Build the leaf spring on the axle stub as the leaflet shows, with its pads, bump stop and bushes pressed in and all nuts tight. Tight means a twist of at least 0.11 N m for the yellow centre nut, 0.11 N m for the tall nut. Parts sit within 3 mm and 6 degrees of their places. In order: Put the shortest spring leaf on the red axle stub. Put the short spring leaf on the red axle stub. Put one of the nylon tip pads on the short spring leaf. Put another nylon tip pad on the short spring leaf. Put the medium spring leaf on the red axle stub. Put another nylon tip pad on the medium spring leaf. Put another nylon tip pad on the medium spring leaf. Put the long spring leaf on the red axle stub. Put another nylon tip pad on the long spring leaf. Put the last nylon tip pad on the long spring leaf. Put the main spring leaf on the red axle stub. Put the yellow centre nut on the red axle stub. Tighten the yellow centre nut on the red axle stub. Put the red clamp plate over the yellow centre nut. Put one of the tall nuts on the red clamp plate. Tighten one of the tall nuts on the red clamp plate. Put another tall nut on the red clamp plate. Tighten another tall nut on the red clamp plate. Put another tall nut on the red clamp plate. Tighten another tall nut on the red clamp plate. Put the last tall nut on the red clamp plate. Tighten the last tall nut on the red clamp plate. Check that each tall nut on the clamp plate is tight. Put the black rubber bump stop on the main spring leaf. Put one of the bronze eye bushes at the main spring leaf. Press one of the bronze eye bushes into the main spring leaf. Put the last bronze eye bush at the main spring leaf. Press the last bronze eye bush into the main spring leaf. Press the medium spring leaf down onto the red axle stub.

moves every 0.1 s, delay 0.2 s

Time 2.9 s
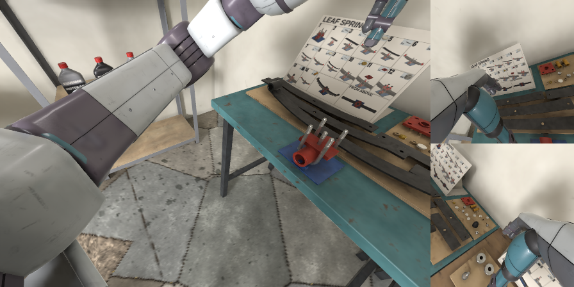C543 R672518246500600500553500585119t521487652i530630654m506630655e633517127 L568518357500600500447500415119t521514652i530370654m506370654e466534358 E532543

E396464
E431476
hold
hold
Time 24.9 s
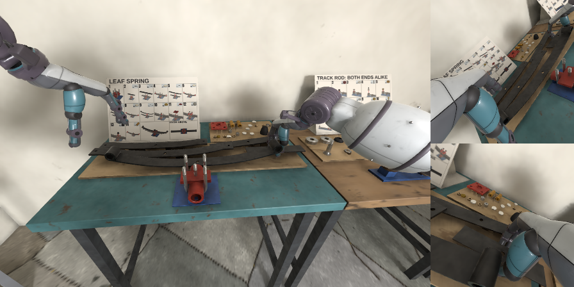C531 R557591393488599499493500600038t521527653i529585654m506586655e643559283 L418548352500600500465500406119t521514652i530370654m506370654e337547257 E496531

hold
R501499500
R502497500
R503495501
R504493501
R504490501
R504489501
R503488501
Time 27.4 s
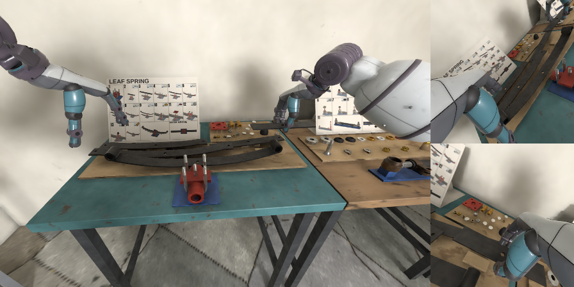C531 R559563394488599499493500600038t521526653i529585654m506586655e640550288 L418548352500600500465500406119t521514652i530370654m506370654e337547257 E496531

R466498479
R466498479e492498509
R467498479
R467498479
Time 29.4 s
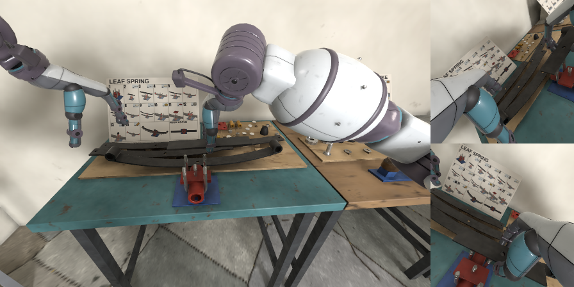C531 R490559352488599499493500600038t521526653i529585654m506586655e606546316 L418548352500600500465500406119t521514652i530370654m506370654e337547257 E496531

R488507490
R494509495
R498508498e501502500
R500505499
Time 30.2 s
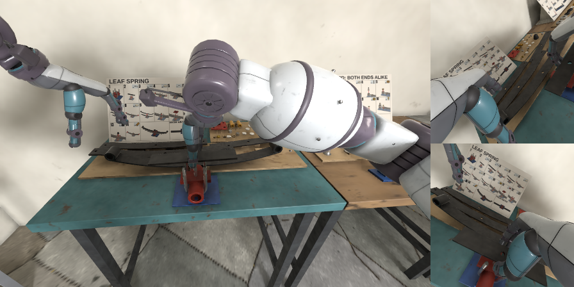C531 R480565344488599499493500600038t521526653i529585654m506586655e599547319 L418548352500600500465500406119t521514652i530370654m506370654e337547257 E496531

hold
hold
R501499500500500501500
R502500500500500502500
R503501499500500502500t504531492
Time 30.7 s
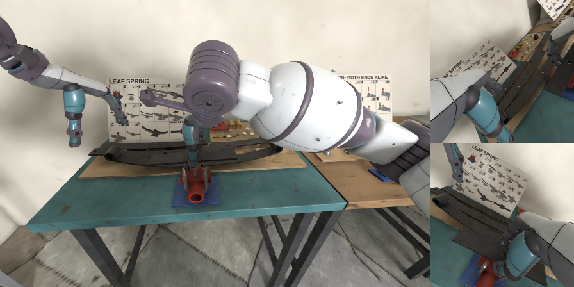C531 R480565344488599499493500600038t521526653i529585654m506586655e599548319 L418548352500600500465500406119t521514652i530370654m506370654e337547257 E496531

R502501499500500502500
R502502499
R501504500
R500505500
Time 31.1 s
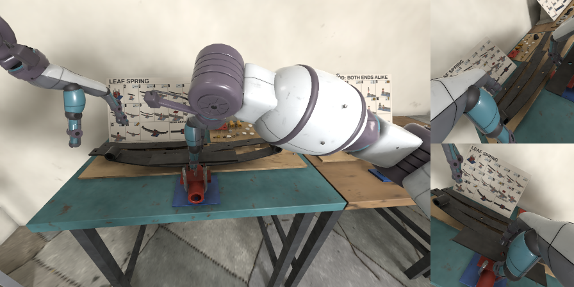C531 R481566344485599499493500600038t521526653i529585654m506585655e601549318 L418548352500600500465500406119t521514652i530370654m506370654e337547257 E496531

R500506500
R500505499
R501504500
R501503500
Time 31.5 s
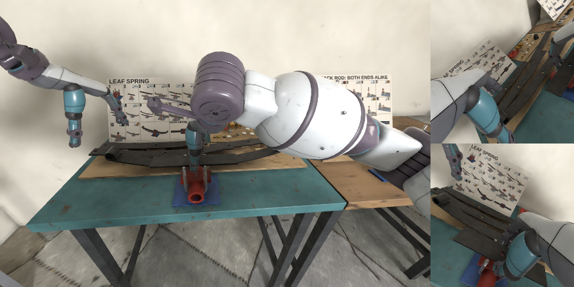C531 R481568344485599499493500600038t522526653i529585654m506585655e601551318 L418548352500600500465500406119t521514652i530370654m506370654e337547257 E496531

hold
hold
R500499500
hold
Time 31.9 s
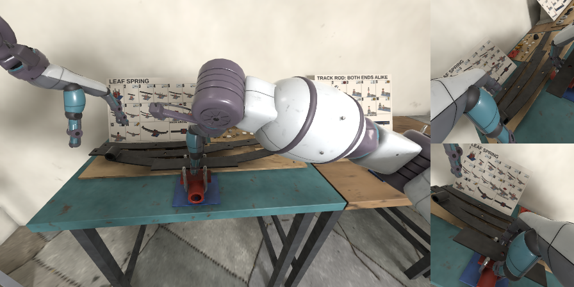C531 R481570344485599499493500600038t522526653i529585654m506585655e602552318 L418548352500600500465500406119t521514652i530370654m506370654e337547257 E496531

hold
R500499499
hold
R500500499
R500501500
R501502500
R501502500
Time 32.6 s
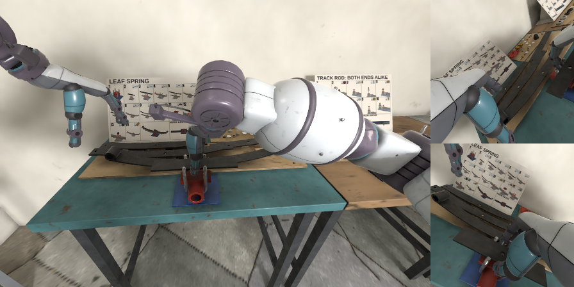C531 R481571344485599499493500600038t522526653i529585654m506585655e602553318 L418548352500600500465500406119t521514652i530370654m506370654e337547257 E496531

R501502499t502531492i501481495m500490497
R501501499
R501501500
R501501500
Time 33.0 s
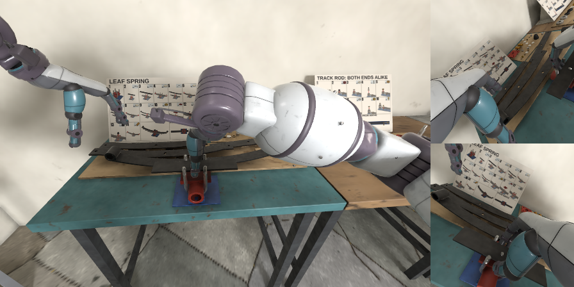C531 R481572344485599499493500600038t522527653i530585655m506586655e602554317 L418548352500600500465500406119t521514652i530370654m506370654e337547257 E496531

R501501500
hold
hold
hold
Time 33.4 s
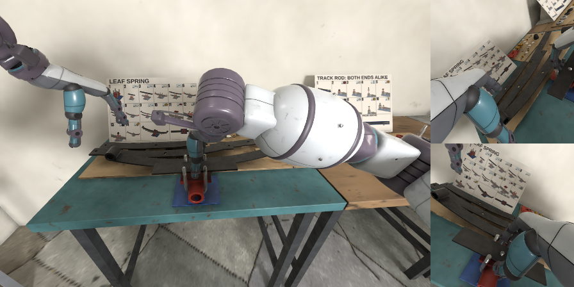C531 R482573344485599499493500600038t522527653i531585655m506586655e603554317 L418548352500600500465500406119t521514652i530370654m506370654e337547257 E496531

R500500500
R500501500
R500504500
R500505500
R500506500
R500506500e503502498
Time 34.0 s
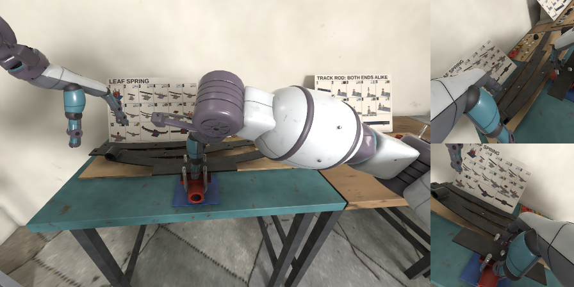C531 R481574344485599499493500600038t521527653i531585655m506586655e602555317 L418548352500600500465500406119t521514652i530370654m506370654e337547257 E496531

R500507500
R500506500
R500507500
R500505501 L500500500
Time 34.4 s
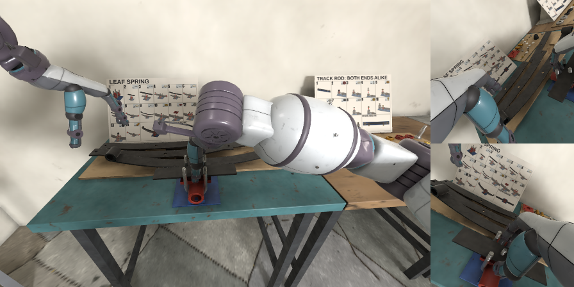C531 R481578345485599499493500600038t521527653i531585655m506586655e603557316 L418548352500600500465500406119t521514652i530370654m506370654e337548257 E496531

R500503500
hold
hold
R499504500t503523494i499485496m500492497
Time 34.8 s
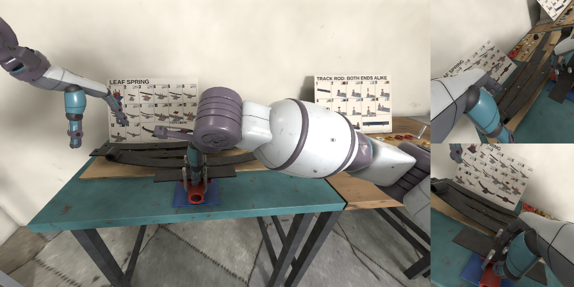C531 R481580345485599499493500600038t521527653i531585655m506586655e603559316 L418548352500600500465500406119t521514652i530370654m506370654e337548257 E496531

Rt501508499i500495499m500497499
R500503500t500499500i500501500m500501500
hold
Rt500499500i500501500m500501500
Rm500501500
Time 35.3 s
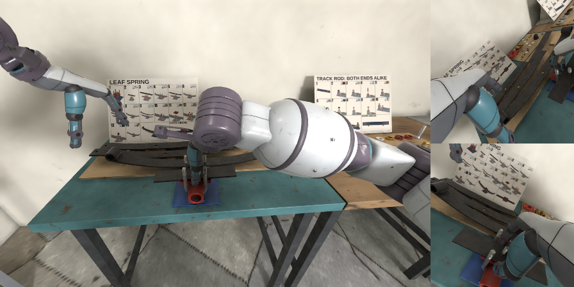C531 R481580345485599499493500600040t521526653i531586655m506587655e603559316 L418548352500600500465500406119t521514652i530370654m506370654e337548257 E496531

Rt500497500i500502500m500503500
Rt500494500i500507500m500509500
Rt500493500i499507500m500509500
Rm500508499
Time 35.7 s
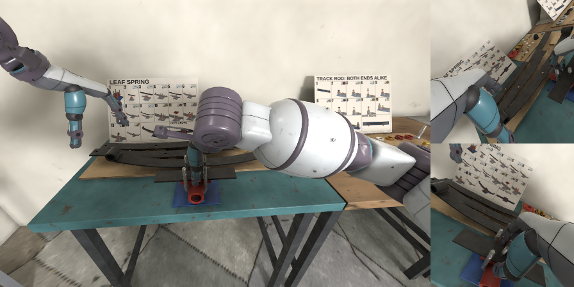C531 R481580345485599499493500600044t521524653i531589655m506589655e603559316 L418548352500600500465500406119t521514652i530370654m506370654e337548257 E496531

Ri499501500
Rm500501500
R500502498m500497501
Rt500497501
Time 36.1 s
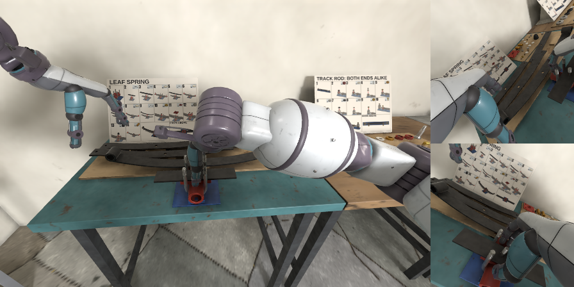C531 R481580345485599499493500600055t521521653i530595655m506598654e603559316 L418548352500600500465500406119t521514652i530370654m506370654e337548257 E496531

Rm500497500
R500501500t500500501m500499500
Rt500504499i500497499m500499499
Rt500503500i500500499
hold
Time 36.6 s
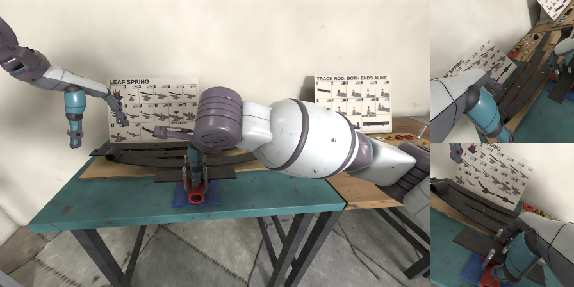C531 R481580345485599499493500600055t521519654i530594655m506595655e603559316 L418548352500600500465500406119t521514652i530370654m506370654e337548257 E496531

Ri500502500
Rt500501500m500500501
R500500500
R500496500
R500491500
R500485500500500499500e498487504
R500480500500500498500
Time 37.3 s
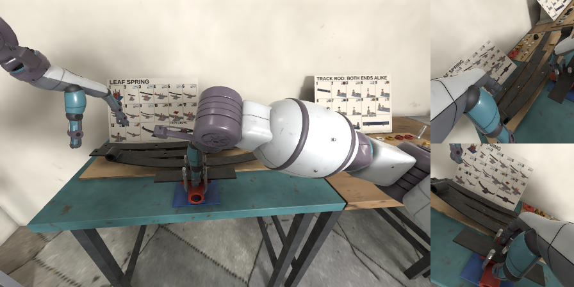C531 R481580345485599499493500600051t521522653i530594654m506594655e603558316 L418548352500600500465500406119t521514652i530370654m506370654e337548257 E496531

R501472501500500498500
R502467502500500498500
R506468507500499497500
R511473513500499497500
